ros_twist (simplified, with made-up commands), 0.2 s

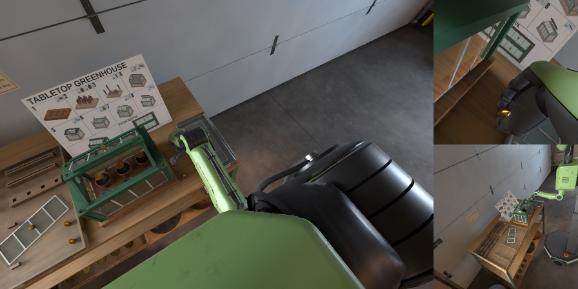R 496 -101 52, 0 0 -100, 99 16 0, 8, tips 16 35 124, 23 59 125, 7 58 126, -10 40 60. Base. Camera 106 -34 756, 42 -25 -87, -52 -85 0

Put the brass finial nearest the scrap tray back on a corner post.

twist: {linear: {x: 0.072, y: -0.056, z: 0.095}, angular: {x: 0.00, y: 0.00, z: -0.17}}
gripper: {position: 0.000}
thumb: {thumb_x: 0.000, thumb_y: 0.000, thumb_z: 0.000}
index: {index_x: 0.000, index_y: 0.000, index_z: 0.000}
middle: {middle_x: 0.000, middle_y: 0.000, middle_z: 0.000}
ring: {ring_x: 0.000, ring_y: 0.005, ring_z: -0.005}
cmd_vel: {linear: {x: 0.000, y: 0.000}, angular: {z: 0.00}}
